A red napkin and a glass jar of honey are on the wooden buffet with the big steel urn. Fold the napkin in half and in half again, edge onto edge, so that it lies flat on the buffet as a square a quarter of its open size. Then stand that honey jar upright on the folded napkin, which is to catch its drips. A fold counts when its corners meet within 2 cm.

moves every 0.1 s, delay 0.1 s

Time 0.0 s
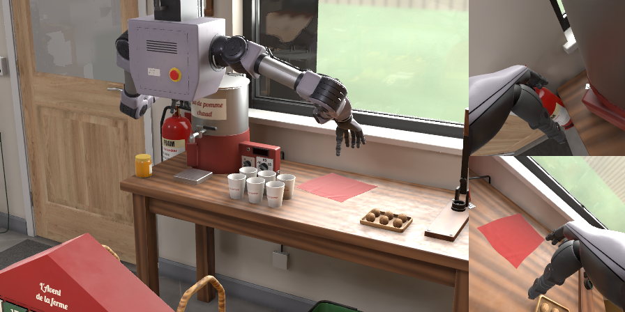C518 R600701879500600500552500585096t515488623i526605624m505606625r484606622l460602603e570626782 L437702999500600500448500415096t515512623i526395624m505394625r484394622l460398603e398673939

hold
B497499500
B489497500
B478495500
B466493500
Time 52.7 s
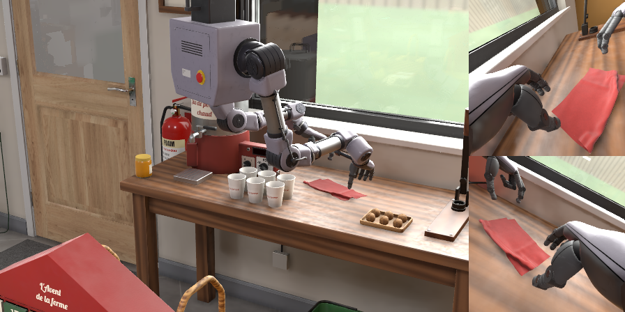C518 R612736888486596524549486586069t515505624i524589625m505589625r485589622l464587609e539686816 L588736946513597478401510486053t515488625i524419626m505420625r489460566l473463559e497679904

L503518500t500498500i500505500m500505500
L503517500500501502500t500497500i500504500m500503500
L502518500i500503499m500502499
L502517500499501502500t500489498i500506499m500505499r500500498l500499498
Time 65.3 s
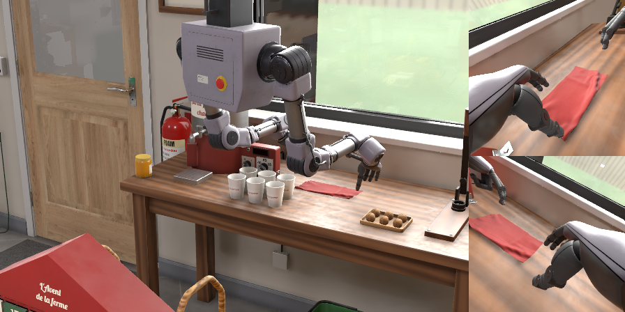C518 R618736884483596521537486592069t515505624i524589625m505589625r485589622l464587609e555686803 L571738929520594474414504449088t515505624i525402625m505402625r489460566l473462559e488686870

R498505509500499501500t500499500i500501500m500501500r500501500l500501500 L501505502500498500500t500498500i500501500m500501500
R495511520499498502500t500498500m500502500 L502510504500495500500t500493501i500504500m500504500r500500499l500500499
R493515531499498504500t500497500i500503500m500503500r500503500l499503499 L503515506500493499500t500498500i500503500r500500501l500500501
R491518537498498505500t500499500i500501500m500502500r500501500 L504518507499492499500t500496500i500503500r500499500l500500501
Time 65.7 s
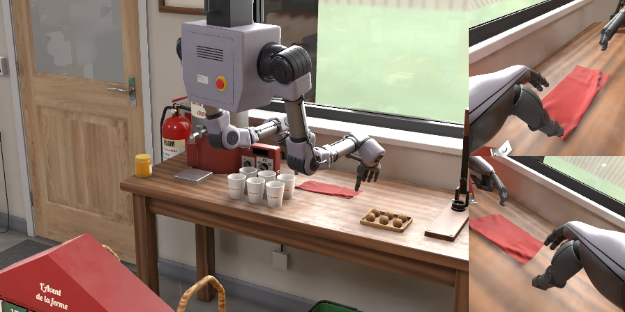C518 R617739889480596520535488593072t515503624i524590626m505590625r485590622l463588609e557684810 L571740930521594474416504446082t515501625i525405625m505404625r489460565l473462559e489686870

R491520537498497505500t500497500i500503500m500503500r500503500l499505498 L504519507499492500500t500484501i499508501m500508500r500500498l500500499
R492519535498497504500t500498500m500502500l500502499 L504516507500493500500t500499499i500503500m500503500r500501500l500500499
R494515528499498503500t500497500i500503500m500503500r500503500l499503499 L503513505500494499500t500502499i500499500m500501500r500501501l500501500
R495510520499499502500 L502510503500495499500t500500499i500502500m500502500r500500501l500500499
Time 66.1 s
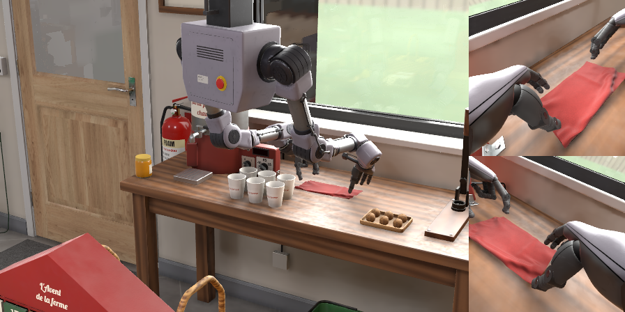C518 R613747904472595517533493594077t515501624i525593626m505593625r485593622l462592608e564677823 L573748933524594476422504437069t515494625i524410626m505410625r489460565l473462559e491685871

R497506511m500501500 L501506501t500501500i500500499m500500501l500500501
Li500501500m500500501
R500500500 Lm500499500
hold
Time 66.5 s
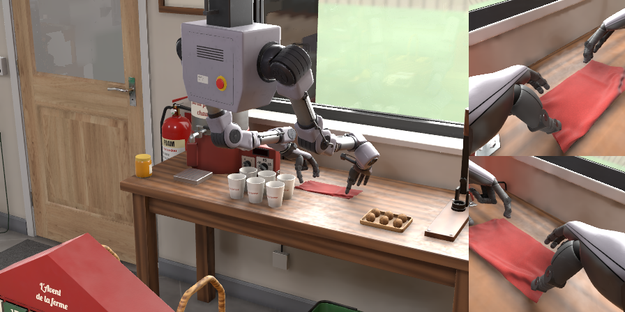C518 R612749908471594516532494594080t515499624i525594626m505595625r485594622l462594607e565674826 L574750934525594477425504434073t515497625i525409625m505409626r489460566l473463560e491685871

hold
hold
L500500501
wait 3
R500505499t500501500r500498500 L499504499i500499500
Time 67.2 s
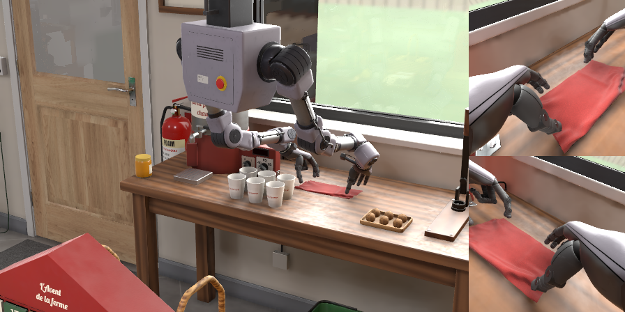C518 R612749908471594516532494594080t515499624i525594626m505595625r485594622l462594607e565675826 L574750934525594477425504434073t515497625i525409626m505409625r489460566l473463560e491685872

R500509499t500506501i500497500m500498500l500498501 L499509499500501500500t500495500i500502500m500503500l500500499
R500510499500499500500t500501500i500499500m500499500r500499500l500501500 L499511499t500499500i500500499m500501500l500500499
R500509499t500504500i500499500m500499500l500499501 L500509500t500498500i500501500m500501500
R500508500t500508500i500496500m500498500 L500507500t500502500m500499500l500500501
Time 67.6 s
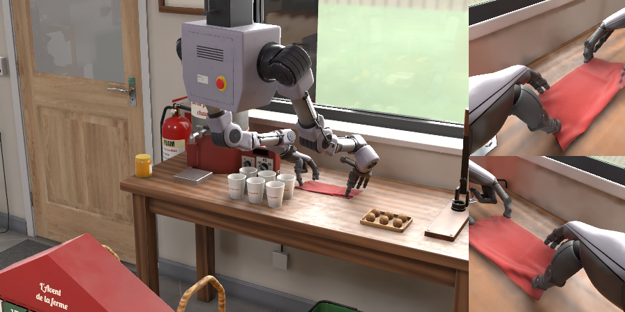C518 R612753907471594516531494595075t515503625i525592626m505593625r485593622l462593608e567673827 L573754934525594476424504435070t515495625i524410625m505411625r489460566l473463559e491685873

R500506500t500499500i500500499m500499500 L500506500t500501500l500500501
Ri500501500 L500504500
Rt499498500i500500501m500499500r500498500l500498501 Lt500499500i500501500m500502500
R498504498t499503500i500496501r500495500l501495502 L499504498t499496500
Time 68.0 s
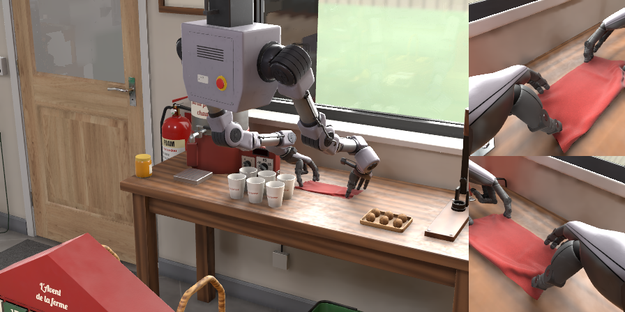C518 R612754908471594516532493595074t516503625i525592626m505592625r485592622l462592608e569672828 L574754934525594477424504435072t516497625i524410626m505411625r489460566l473463560e492685873

R499504499500498500500t499511500i499492500m500497500r501493500l501493502 L500504499t500485500i500506500m500507499r500500498l500500498
R500504499t500524498i499487499m500494499l501495501 L500504499t501470497i499513500m500514498r500500497
R500504499500498500500t501537494i499482498m500491499 L500504500t502459492i499520498m500520496l500500497
R500504499501497500500t501536491i499481497m500487498r501494500l501497500 L501503500t501466491i499519497m500518496r500500497
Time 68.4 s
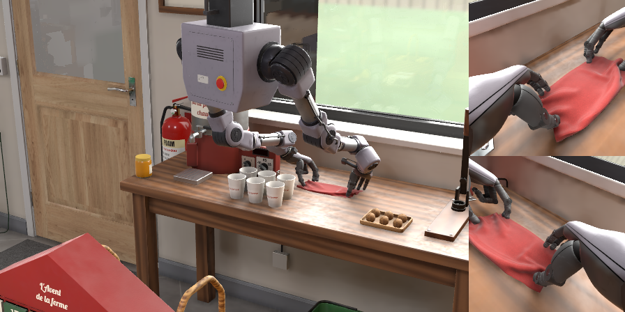C518 R613754909472595516529493595043t516524623i523578625m505586625r486587621l464585610e570671829 L574755935525594476424504435033t517471622i523423625m505423623r489460563l473463558e492684874

R500504499t501522494i499485498m500488499r501493501 L501502500t501482494i499514497m500514498l500500498
R500503499500497501500t500502500i500497500m500494500r500495501 L501501501500501500500t499501501i500503500m500504501r500500499l500500499
R500503499t499480506i501510502m500502501r500497501 L501500502t498521507i501491502m500492504r500500503l500500502
R499503498499498501500t498468506i502517502m500507501r500499500 Lt497531507i501485502m500484504r500500505l500500503
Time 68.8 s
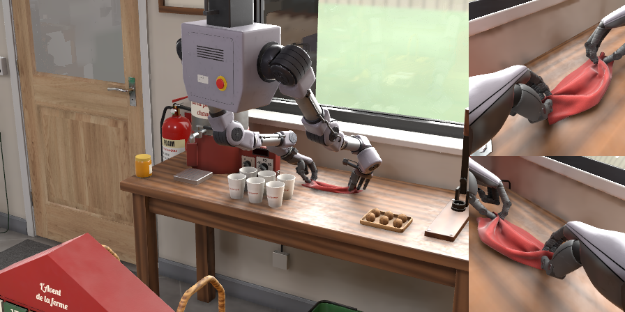C518 R614754909472594516525491596020t517538620i522568624m505576624r486582621l465583610e574668831 L575755935525594476423504436013t517461620i522432624m505435622r489460562l473463556e493684875

Rt498482504i500505501m500497501r501492500l502491499 Lt498516505i500497502m500494504l500500503
R498500498t499490501i500502500m500498500r501493500l501495499 L499498498t499509501i500499500m500494503
R498495498t499493500i500502500m500501500r500496500l500500499 L499494498500500500500t499508500i500499500m500493502
R498487498t500490500i501508500m500507500r500504500l499506500 L499487498t500511500i501493500m500488501
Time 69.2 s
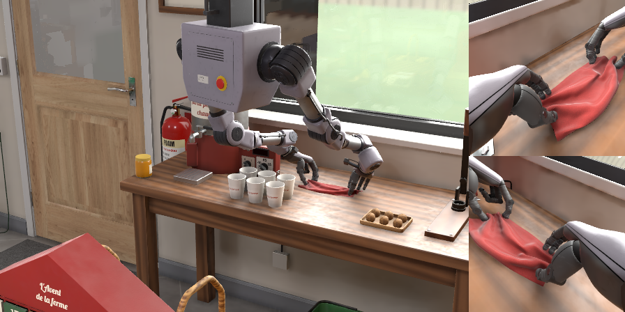C518 R613753909471594516525492597045t515517624i523577625m505577625r487576621l466577609e573668830 L575754935525594476423504436041t515481624i523425625m505424626r489460566l473463559e493684875

R500481500m500507500r499508500 L500480500i501492500m500492500
R500485501l499503500 L500485501m500497499
R500494500l499503500 L500494500t500501500
L500500499
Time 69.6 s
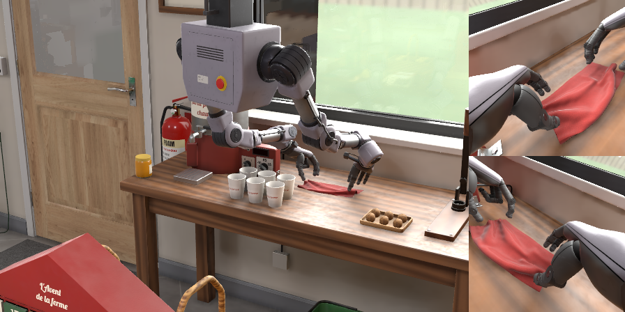C518 R613748909471594515525492597060t515509624i524584625m505584625r486584621l464583609e569672828 L575748935525594477423505436057t515489624i524418625m505417625r489460566l473463559e492685873

hold
hold
hold
R502503500504503498500t500501500i500499500m500499500l500499500 L500503501503500496500
R503506500508506495500 L500507501506500493500
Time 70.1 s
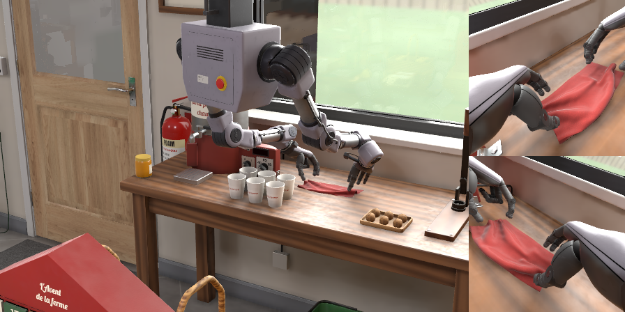C518 R614748909472594518526490596060t515509624i524584625m505584625r486584621l464584609e569672827 L575748935527594478423507436057t515489624i524417625m505417625r489460566l473463559e491685873

R502511499508507495500r500499500 L498511500506501493500
R500511500506506496500 L499511499504501495500
R502509502504503498500 L500509501503500497500
R501507502502501499500 L500506501t500501500i500499500m500499500
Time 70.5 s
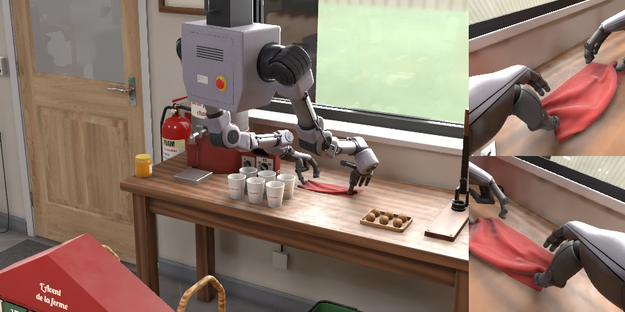C518 R615752910479594528532480592058t515510624i524583625m505583625r486583621l464584609e566675824 L575753936534593484424517437057t515489624i524417625m505417625r489460566l473463559e489686872

R501504500 L499504499
R498502498 L499501499t500502500
R496501496 L498501498499500500500t500503500i500498500m500498500
R495501494t498500500 L498501497i500499500m500499500
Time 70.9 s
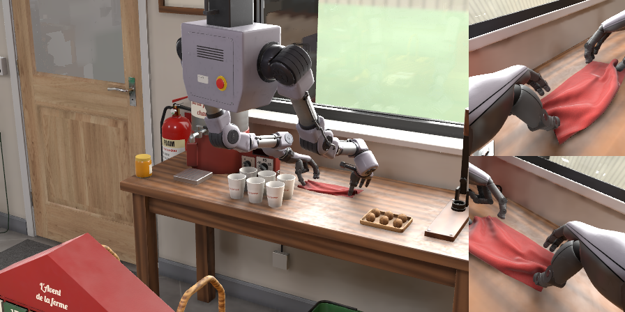C518 R615752909479594528533479592057t516511624i524583625m505583625r486583621l464584609e566675824 L575753935534593484424517437058t515489624i524416625m505416625r489460566l473463559e489686872

R495501493 L497501497499500501500t499506500i500497500m500497500
R495502493 L497501496t499504500i500499500m500499500
R495502493t499499501 L497501496499500501500t499507500i500496500m500496500
R495501493t500498501 L498501497t499507500
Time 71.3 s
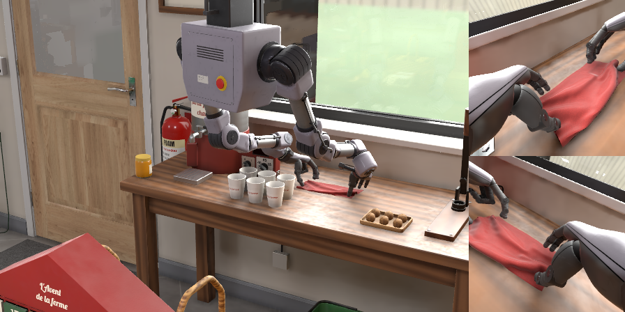C518 R613752907479594528533479592056t515512624i524583625m505583625r486583621l464584609e563678821 L574753934533593483424515437064t515493624i524414625m505414625r489460566l473463559e488686871

R496500494 L498499498i500497500m500497500
R498497497t500496500 L499496498t499505499
R499491499 L500490499
R500483500 L501483500500500500500t500498500
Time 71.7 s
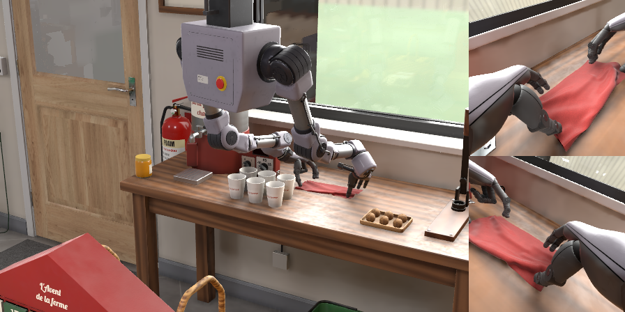C518 R612750905479594528533479592059t515509625i524583625m505583625r486583621l464584609e561679820 L573750933533593482424515437074t514500624i524411625m505411625r489460566l473463559e488686870

R500476500t500501500 L500476500
R500474500 L500474500t501496500
R500482500 L500482500
Lt500499500
